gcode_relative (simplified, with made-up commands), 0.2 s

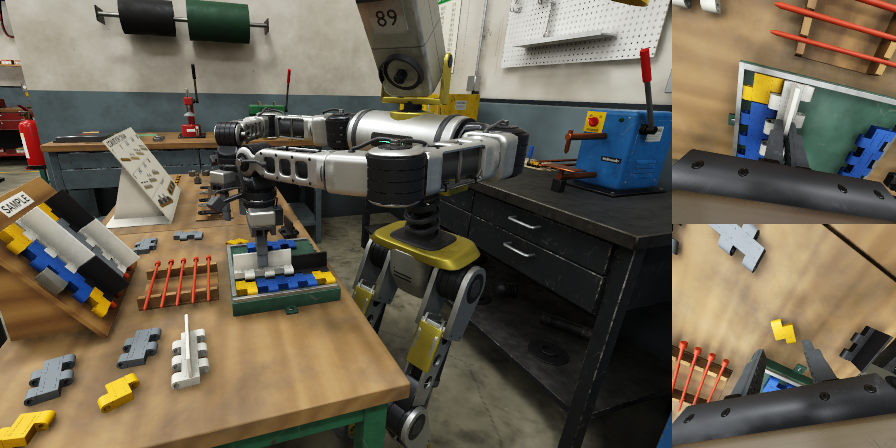R 331 -340 96, 0 0 -100, -95 -31 0, 51. L 410 -76 76, 0 0 -100, -42 -91 0, 5. Base. Camera 773 540 412, -64 -69 -34, -74 67 2

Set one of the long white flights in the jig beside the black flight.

T2 G91 G1 X0.0 Y0.1 Z-3.3 A0.0 B0.0 C0.0 S0.0
